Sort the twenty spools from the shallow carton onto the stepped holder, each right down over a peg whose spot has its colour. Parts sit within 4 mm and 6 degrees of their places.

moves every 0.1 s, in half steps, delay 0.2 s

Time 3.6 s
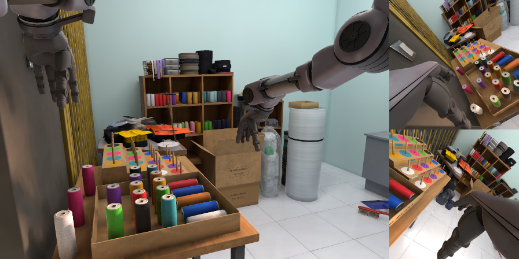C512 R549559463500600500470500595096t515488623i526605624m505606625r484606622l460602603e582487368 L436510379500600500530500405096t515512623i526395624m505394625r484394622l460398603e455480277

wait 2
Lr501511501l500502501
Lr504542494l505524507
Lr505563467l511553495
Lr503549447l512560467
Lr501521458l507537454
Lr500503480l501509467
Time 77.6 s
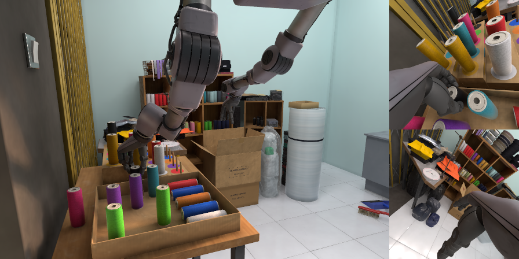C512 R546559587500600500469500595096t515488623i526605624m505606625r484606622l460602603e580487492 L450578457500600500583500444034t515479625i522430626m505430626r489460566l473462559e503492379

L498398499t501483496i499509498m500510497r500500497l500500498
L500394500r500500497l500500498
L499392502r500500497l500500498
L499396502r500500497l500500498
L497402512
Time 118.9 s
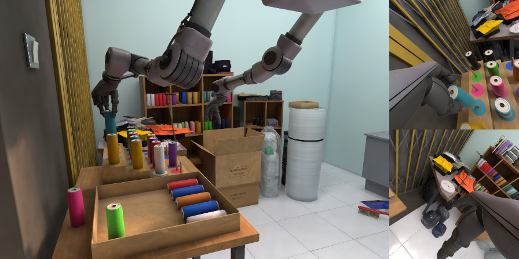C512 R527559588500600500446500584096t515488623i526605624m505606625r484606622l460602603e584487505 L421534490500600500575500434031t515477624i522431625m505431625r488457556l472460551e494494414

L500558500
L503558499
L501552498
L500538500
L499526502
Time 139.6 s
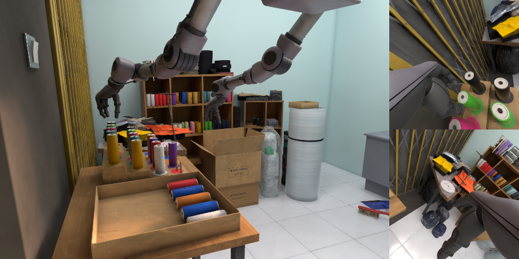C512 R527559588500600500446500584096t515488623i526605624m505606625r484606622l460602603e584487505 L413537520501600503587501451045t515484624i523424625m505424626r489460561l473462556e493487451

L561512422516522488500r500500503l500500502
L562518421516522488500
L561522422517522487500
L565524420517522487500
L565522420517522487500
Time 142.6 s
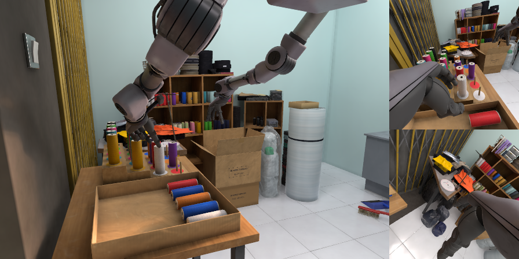C512 R530559586500600500446500584096t515488623i526605624m505606625r484606622l460602603e587487503 L467554460539587531550509414044t515483624i523424625m505423626r489460566l473462559e501477364

R500504500 L500504500
R500516500e500516500 L500516500e500516500
R500532500e500534500 L500532500e500534500
R500546500e500542500 L500546500e502544501
R500546500e501540503 L500548500e502544504
R502542501e499540502 L500544500e502542501
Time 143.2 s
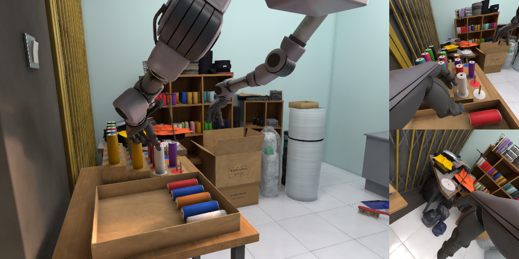C512 R530565586500600500446500584096t515488623i526605624m505606625r484606622l460602603e587493503 L467559460539587531550509414044t515483624i523424625m505423626r489460566l473462559e501483365

R500532500e499542497 L500532500e496534495
R500516500e500528496 L500514500e495518493
hold
L500500500
hold
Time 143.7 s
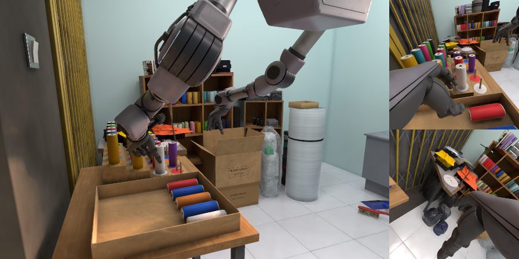C512 R530573586500600500446500584096t515488623i526605624m505606625r484606622l460602603e587501503 L467568460539587531550509414044t515483624i523424625m505423626r489460566l473462559e500491364

hold
L509506489
L521514475503504499500
L538526455508512493500
L550534439512516491500
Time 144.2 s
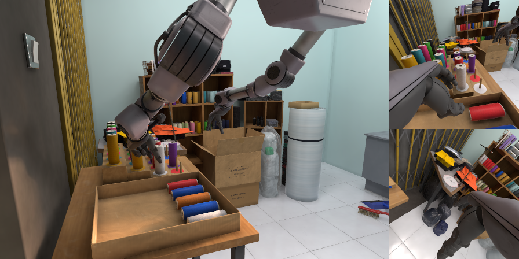C512 R530573587500600500446500584096t515488623i526605624m505606625r484606622l460602603e587501503 L468568459539587531550509414044t515483624i523424625m505423626r489460566l473462559e501490363

L556536428513520489500
L558538427516522488500
L556540431517522487500
L551540440516520488500
L535538460511514493500
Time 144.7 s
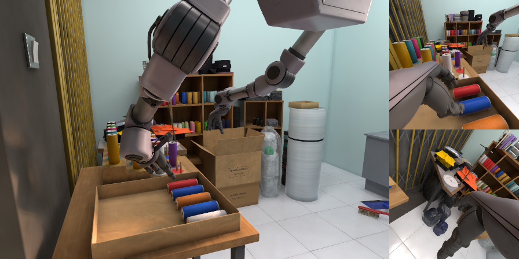C512 R530573586500600500446500584096t515488623i526605624m505606625r484606622l460602603e587501503 L482577443550580534537515409044t515483624i523424625m505423626r489460566l473462559e499485359

L519532479
L507518492
hold
hold
hold
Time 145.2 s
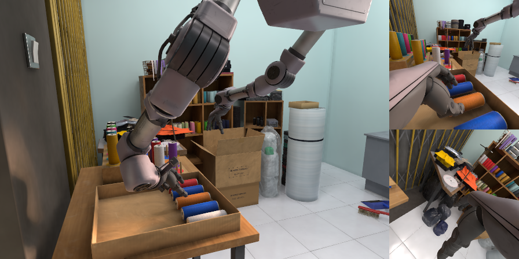C512 R530573587500600500446500584096t515488623i526605624m505606625r484606622l460602603e587501503 L490585434557574535530521407044t515483624i523424625m505423626r489460566l473462559e504491363

L496522502
L495542504500498500500
L498544508
L497540505
L497530505
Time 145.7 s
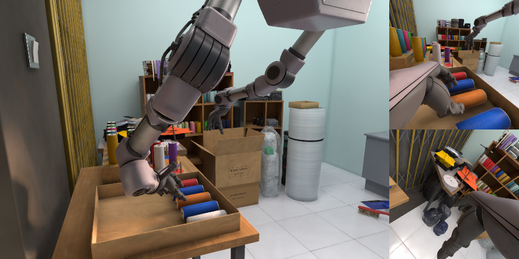C512 R530573586500600500446500584096t515488623i526605624m505606625r484606622l460602603e587501503 L490590434557574535530521407044t515483624i523424625m505423626r489460566l473462559e505495367

L500522504
L499512502
hold
L500500500
hold
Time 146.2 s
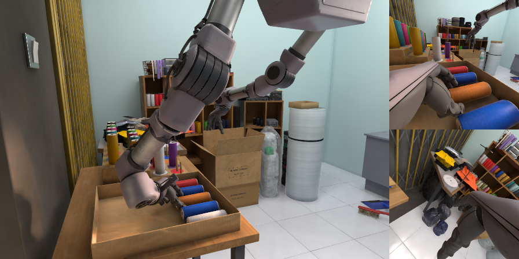C512 R530573586500600500446500584096t515488623i526605624m505606625r484606622l460602603e587501503 L489597435557574535530521407044t515483624i523424625m505423626r489460566l473462559e505501376

hold
hold
Lt500496500i500503500m500504500
Lt500495500i500505500m500505500
Lt500495500m500505500
Lt500495500i500505500m500505500
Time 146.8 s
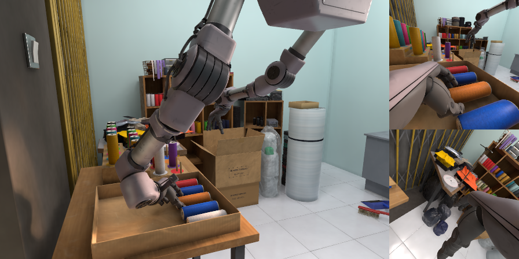C512 R530573586500600500446500584096t515488623i526605624m505606625r484606622l460602603e587501503 L489597435557574535530521407042t515482624i523425625m505424626r489460566l473462559e505501375

Lt500501500i500505500m500501500
Lt500499499i500501500m500501499
L500500500t501485497i500505499m500507498r500500499l500500499
Lt503471492i499511497m500513496r500500497l500500497
Lt504464487i499516495m500517493
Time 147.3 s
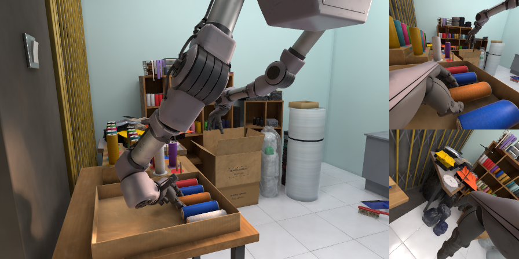C512 R530573587500600500446500584096t515488623i526605624m505606625r484606622l460602603e587501503 L489597435557574535530521407035t515480625i522430626m505429626r489460566l473462559e505501375

Lr500500497l500500498
Lt503467488i499517495m500519493r500500497l500500498
Lt503474492i499513497m500515495l500500498
L500490500t502479494i499511497m500513496r500500497l500500498
L500474500t502481495i499509498m500512496l500499498
L498454508t502482496m500511497r500499497l500499498
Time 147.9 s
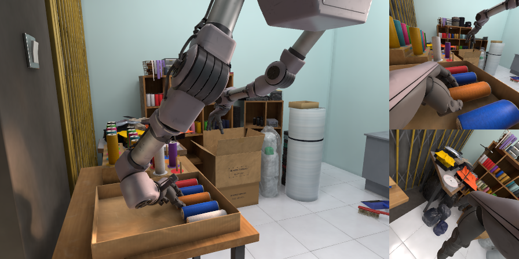C512 R530573586500600500446500584096t515488623i526605624m505606625r484606622l460602603e587501503 L489597435557574535530521407031t515476624i522431625m505429626r489460561l473462555e505501375

L496432523501502505500t502483496i499508498m500510497l500499498
L495422545504508514500t502483496i499507498r500499498l500499498
L493428568504512521500t502481495i499507498m500510497r500499499
L492438581507514527500t502479494i499508498m500511496r500499499l500499499
L492450581508516530500t503476493i499510497m500513495r500498499
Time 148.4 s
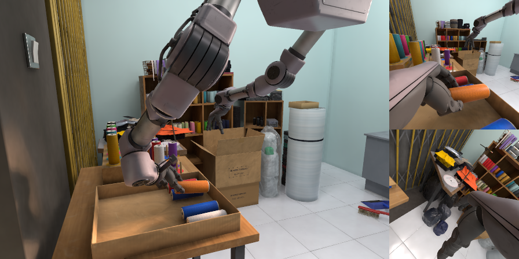C512 R530573586500600500446500584096t515488623i526605624m505606625r484606622l460602603e587501503 L488583440554577534526523406031t514477624i522432625m505430626r488459557l472461552e503492364

L491458580507518532500
L492462578507518532500t503475492i499511497
R500500500 L494462578509516533500t503474492m500514495
L494462578508516535500
L492462578506518534500
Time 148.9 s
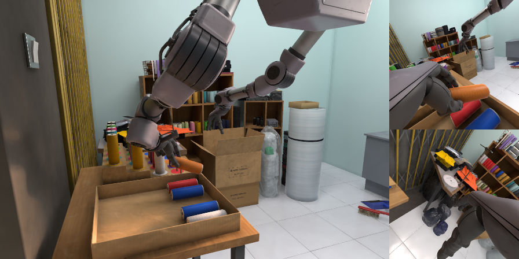C512 R530573587500600500446500584096t515488623i526605624m505606625r484606622l460602603e587501503 L485570462536588531503532405031t515476624i522432625m505430625r488457556l472460551e503494366

L490464577507518532500
L492462578506516534500
L493462579506516534500
L493464577507518532500
L492462578508518535500
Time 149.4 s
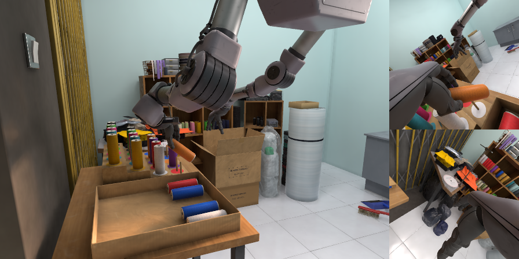C512 R530573586500600500446500584096t515488623i526605624m505606625r484606622l460602603e587501503 L482559485509594533475534410030t515476624i522432625m505430625r488457556l472460551e512507383

L492462578508518535500t503475493i499510498m500513496
L493464577507518532500
L493464577506516534500
L492466574506516534500t502477493
L494466575505518531500t502478494i499509498m500513496
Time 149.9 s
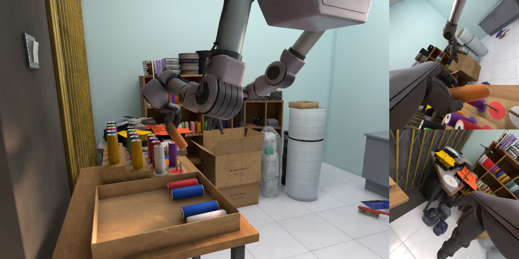C512 R530573586500600500446500584096t515488623i526605624m505606625r484606622l460602603e587501503 L478550505488591539451529418031t515476624i522432625m505429626r488457556l472460551e517514402

L491466576505518531500t502479494m500512496
L492472578506516534500t502480495
L492480578506516534500i499508498
L493494572506516529500t502481495
L493514560506514526500m500511496
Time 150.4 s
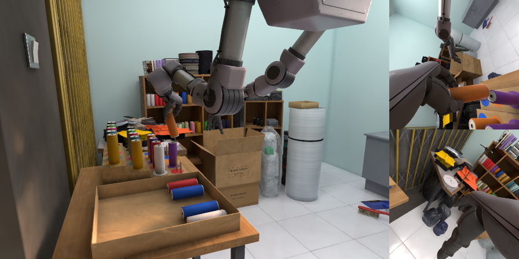C512 R530573587500600500446500584096t515488623i526605624m505606625r484606622l460602603e587501503 L475541526468582547432514428031t515476624i522432625m505429626r488457556l472460551e523515427

L496542539504510521500
L499570518504508516500
L499576502504506514500
L500560496
L502538497501500503500
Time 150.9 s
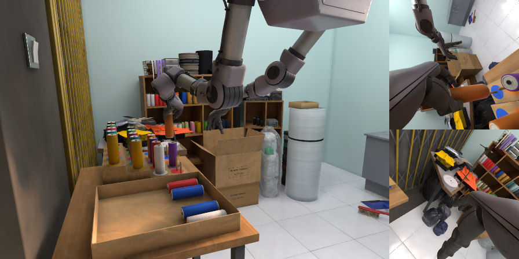C512 R530573587500600500446500584096t515488623i526605624m505606625r484606622l460602603e587501503 L473548541457571555422501438031t515476624i522432625m505429626r488457556l472460551e525513439

L501516498
hold
hold
L498516499497500498500
L497536501496502495500
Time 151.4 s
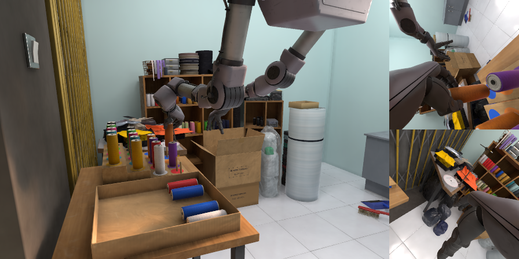C512 R530573586500600500446500584096t515488623i526605624m505606625r484606622l460602603e587501503 L473557540455569556421498439031t515476624i522432625m505429626r488457556l472460551e525513439

L499550502
L500554500498500499500
L501556498
L500552500
L500536500
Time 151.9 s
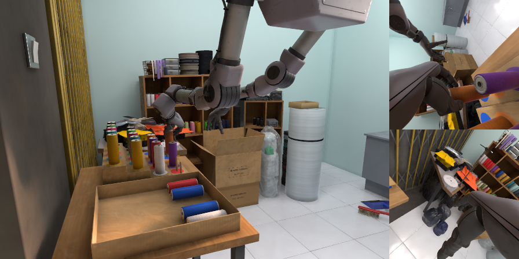C512 R530573586500600500446500584096t515488623i526605624m505606625r484606622l460602603e587501503 L473567540457571555421499439031t515476624i522432625m505429626r488457556l472460551e522512440

L500524500
L500512500t501480495
hold
hold
Lt501485496i500506498m500509497
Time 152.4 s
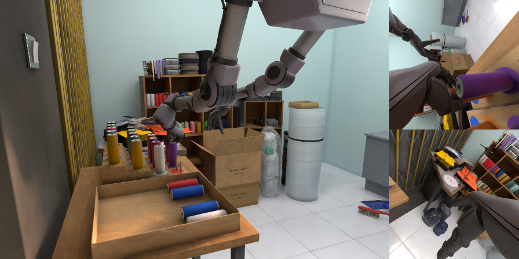C512 R530573586500600500446500584096t515488623i526605624m505606625r484606622l460602603e587501503 L473576540457571555421498439031t515476624i522432625m505429626r488457556l472460551e520511442

L501500498t500495499i500502499m500503499
Lt500501500i500499500m500499500
hold
L500498500i500499500m500499500
L500494500t500501500i500499500m500499500
L500484500t500503500i500497500m500497500
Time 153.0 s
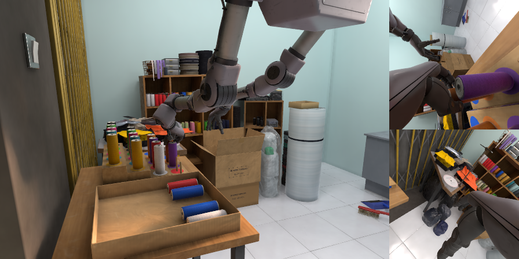C512 R530573586500600500446500584096t515488623i526605624m505606625r484606622l460602603e587501503 L473576540457572555421499439034t515478625i523430625m505428626r488457556l472460551e520511442

L500470500t500506499i501494500m500494499r500501503l500501502
L503446495500498496500t500504499m500496499r500503506l501502505
L509428489499494490500t500502500m500499500r500503507l501502506
L518434469497490482500r500501506l500501505
L526454451496488475500r500500504l500500504
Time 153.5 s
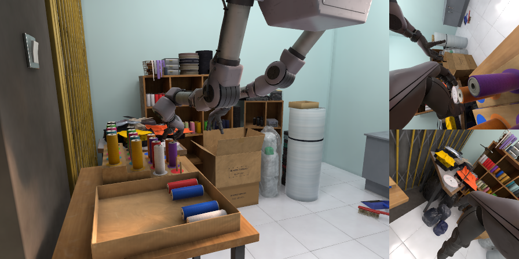C512 R530573586500600500446500584096t515488623i526605624m505606625r484606622l460602603e587501503 L474565539458573554422501438045t515483624i523424625m505423625r489460561l473462555e523513439

L532478437496486470500r500500503l500500502
L532494437497484466500
L530504436498484464500
L525510436497484466500
L524514435497484466500
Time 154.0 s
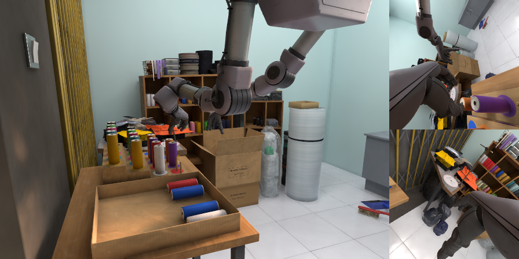C512 R530573586500600500446500584096t515488623i526605624m505606625r484606622l460602603e587501503 L483559523474584547434520427045t515483624i523424625m505423626r489460566l473462559e528516423

L524516435497484466500
L522520434496484467500
L518522434497484466500
L513522434497486466500
L509522433496486467500
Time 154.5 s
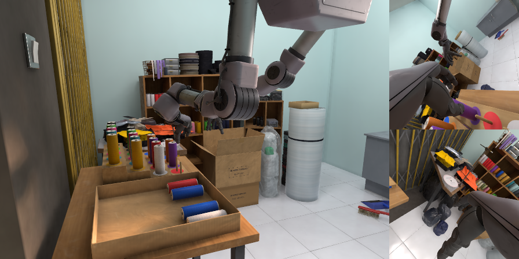C512 R530573586500600500446500584096t515488623i526605624m505606625r484606622l460602603e587501503 L490564505495591541456535418045t515483624i523424625m505423626r489460566l473462559e527515403

L507522432496484467500
L503524430497484466500
L499524430497484466500
L495522432498484467500
L493524431497484466500
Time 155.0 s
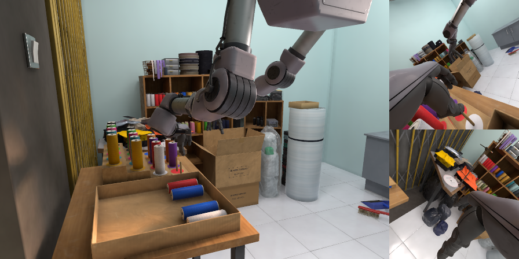C512 R530573586500600500446500584096t515488623i526605624m505606625r484606622l460602603e587501503 L492569488516591539478542412045t515483624i523424625m505423626r489460566l473462559e521511387

L490524429496484467500
L487524430496484467500
L486524432497484466500
L485524431497484466500
L483524430496486467500
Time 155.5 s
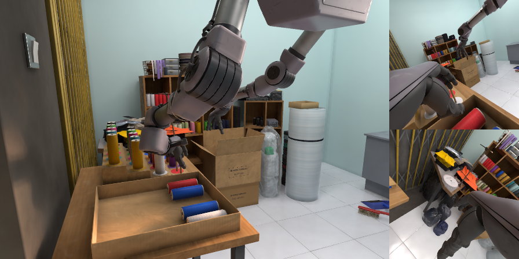C512 R530573586500600500446500584096t515488623i526605624m505606625r484606622l460602603e587501503 L490576467540582541509541409045t515483624i523424625m505423626r489460566l473462559e509500372

L480528423496486470500
L477534420499488474500
L484534444498492483500
L493532473
L501520491
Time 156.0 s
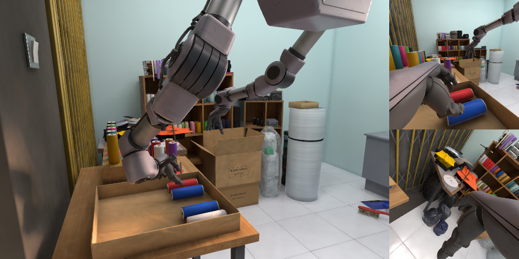C512 R530573586500600500446500584096t515488623i526605624m505606625r484606622l460602603e587501503 L486584448553571545529535411045t515483624i523424625m505423626r489460566l473462559e503497371

hold
L498500499
hold
L499504502
L497522505506504501500
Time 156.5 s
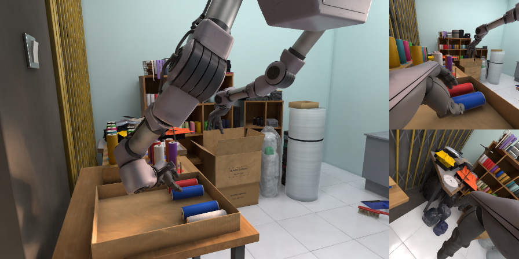C512 R530573586500600500446500584096t515488623i526605624m505606625r484606622l460602603e587501503 L486586446554571545529534411045t515483624i523424625m505423626r489460566l473462559e503499373

L494538510512508503500
L495542516510508503500
L496538514503504502500
L498532508502502501500
L499522506
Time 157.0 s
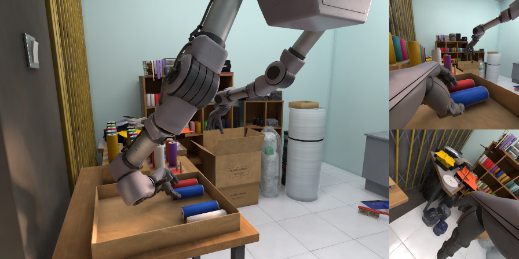C512 R530573587500600500446500584096t515488623i526605624m505606625r484606622l460602603e587501503 L485595449555569547525541412045t515483624i523424625m505423626r489460566l473462559e500505390

hold
hold
hold
L500502500
Lt500498500i500501500m500502500
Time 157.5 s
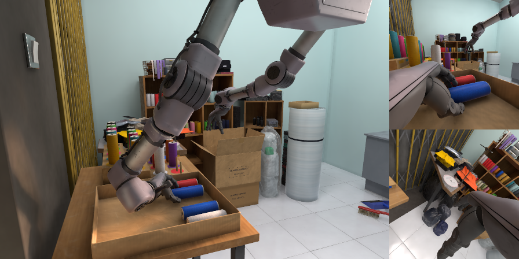C512 R530573586500600500446500584096t515488623i526605624m505606625r484606622l460602603e587501503 L484598450555569547524541412044t515482624i523424625m505423626r489460566l473462559e498506397

L500500500t500495500i500505500m500506500
Li499508500
Lt500496500i500504500m500506500
Lt500501500m500501500
Lt500488498i500505499m500506498r500500499
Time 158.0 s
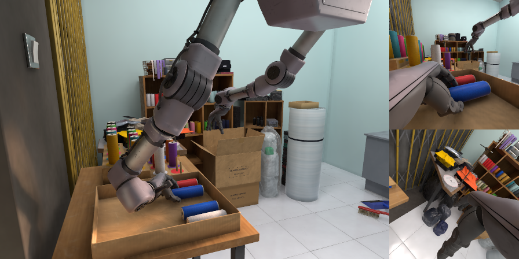C512 R530573586500600500446500584096t515488623i526605624m505606625r484606622l460602603e587501503 L484598450555569547524541412035t515479625i523429625m505429626r489460566l473462559e498506397

Lt502474492i499511497m500512495r500500497l500500498
Lt503465487i499516495m500517493
Lt503467488r500500497l500500497
Lt503467488i499518495m500519493r500500497
L500496500l500500498
L500484500t504468488i499517495m500518493r500500497l500500498
L499468502t504470489i499515496m500517494l500500498
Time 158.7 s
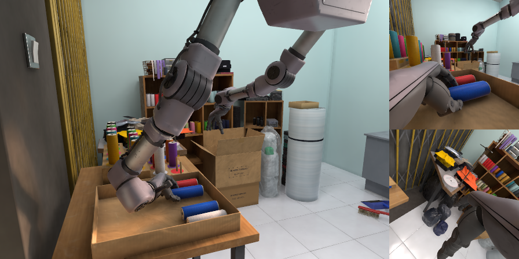C512 R530573586500600500446500584096t515488623i526605624m505606625r484606622l460602603e587501503 L484598450555569547524541412031t515476624i523430625m505429625r489460561l473462556e498506396

L498444511499502502500t503471490i499514496m500516494r500499497l500499498
L499422522500502507500t503473492i499513497m500515495l500499498
L503416543504504514500t503474492r500499498l500499498
L504420565504508521500m500514495r500499498
L504428581505512528500t503475492i499512497r500499499l500499499
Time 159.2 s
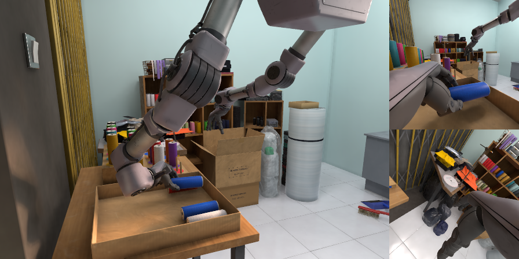C512 R530573586500600500446500584096t515488623i526605624m505606625r484606622l460602603e587501503 L484586452553571546522541411031t515476624i523430625m505429625r488459558l473461553e502501379

L501438582504514533500t503476493r500499499
L500444583506514534500m500513495l500499499
L497450584506512534500r500499500
L495456585503512534500
L494456587503514534500
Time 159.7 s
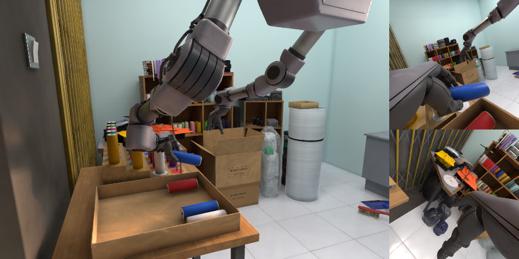C512 R530573586500600500446500584096t515488623i526605624m505606625r484606622l460602603e587501503 L484567474536583543498547412031t515476624i523430625m505430625r488457556l472460551e504500376

L489456586503514534500
L486458584503512534500
L483458581503512534500t502475492m500513495
L478456582505514535500
L473458579504514533500
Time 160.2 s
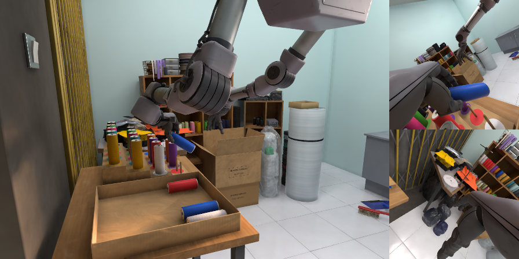C512 R530573586500600500446500584096t515488623i526605624m505606625r484606622l460602603e587501503 L480556498513590542472544415031t515476624i523430625m505430625r488457556l472460551e509510394

L472460576503512534500t503474492i499513497m500514496
L468458576503512534500m500514495
L464460574502514533500
L458458573503514534500
L456460572503514534500t502475492
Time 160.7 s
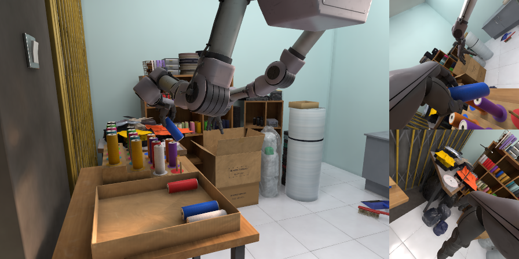C512 R530573586500600500446500584096t515488623i526605624m505606625r484606622l460602603e587501503 L471544519490589545448534421031t515476624i522430625m505430625r488457556l472460551e509513419

L456464567503512534500
L453464570503512534500
L449470568503512534500
L447480567504512533500
L456502556503510527500
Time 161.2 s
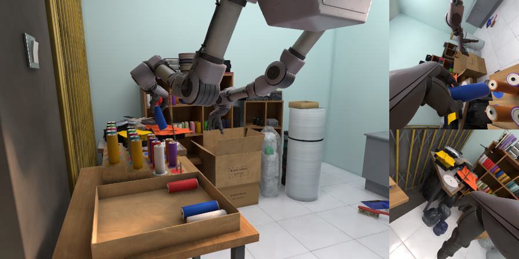C512 R530573586500600500446500584096t515488623i526605624m505606625r484606622l460602603e587501503 L457534539468581550430516430031t515476624i522431625m505430625r488457556l472460551e505507441

L470524540501508522500t502476493i499512497m500513496
L482554522502506517500
L493576508501506514500
L501572498501504510500
L502552497
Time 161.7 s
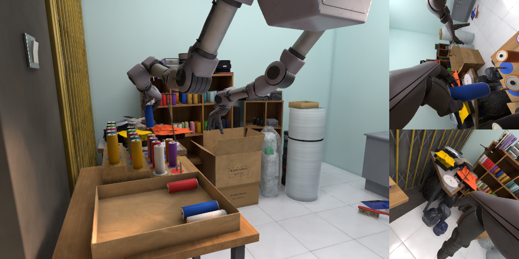C512 R530573587500600500446500584096t515488623i526605624m505606625r484606622l460602603e587501503 L447538551457572554423502436031t515476624i522430625m505430626r488457556l472460551e502502451

L501528498t502477493
hold
L500500500
hold
L500502500
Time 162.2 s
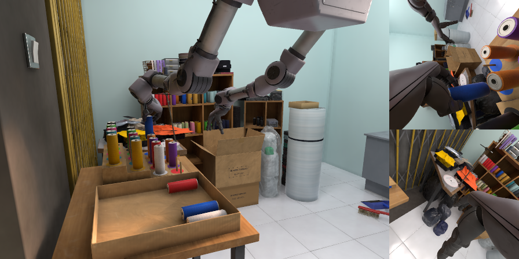C512 R530573586500600500446500584096t515488623i526605624m505606625r484606622l460602603e587501503 L447549550455570556422499438031t515476624i522430625m505430626r488457556l472460551e502502452

L500514500501500503500
L498530499502500504500
L500548500
L500558500502500501500
L500558500
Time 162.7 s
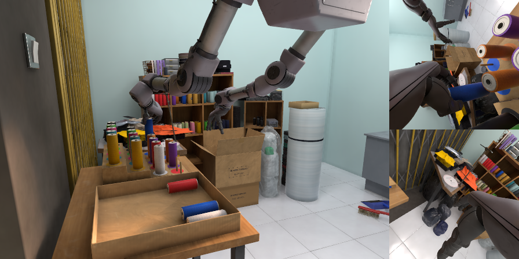C512 R530573586500600500446500584096t515488623i526605624m505606625r484606622l460602603e587501503 L447556550453568556422498438031t515476624i522430625m505430626r488457556l472460551e502501452

L498554499
L500542500
L500528500
L501514498
hold
